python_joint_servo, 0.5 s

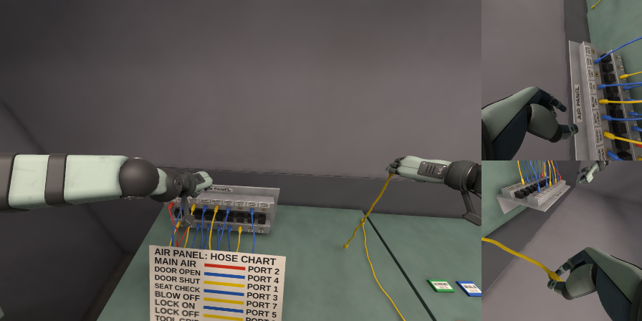R joints 156 79 47 96 41 -23 -149, 555 -397 1295, 81 -15 -57, 25 96 10, 4, tips 14 26 104, 13 48 105, 6 38 53, -8 36 47. L joints 155 36 41 128 43 10 -55, 496 180 1202, 35 32 -88, -77 63 -8, 17, tips 12 -19 105, 13 -60 105, 5 -36 62, -8 -34 55. Torso joints 840. Base. Camera 140 10 1591, 81 9 -58, 11 -99 0
right.servo_j([2.718, 1.380, 0.820, 1.670, 0.717, -0.399, -2.594])
right.gripper.move(0.004)
right.move_thumb(0.014, 0.026, 0.104)
right.move_index(0.013, 0.048, 0.105)
right.move_middle(0.006, 0.038, 0.053)
right.move_ring(-0.008, 0.036, 0.047)
left.servo_j([2.706, 0.636, 0.712, 2.232, 0.753, 0.182, -0.954])
left.gripper.move(0.017)
left.move_thumb(0.012, -0.019, 0.105)
left.move_index(0.013, -0.060, 0.105)
left.move_middle(0.005, -0.036, 0.062)
left.move_ring(-0.008, -0.034, 0.055)
torso.move(0.840)
base.move(0.000, 0.000, 0.000)

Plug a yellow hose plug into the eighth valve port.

right.gripper.move(0.000)
right.move_thumb(0.014, 0.037, 0.101)
right.move_index(0.015, 0.039, 0.103)
left.move_thumb(0.012, -0.018, 0.105)
left.move_middle(0.005, -0.036, 0.063)
left.move_ring(-0.008, -0.034, 0.054)
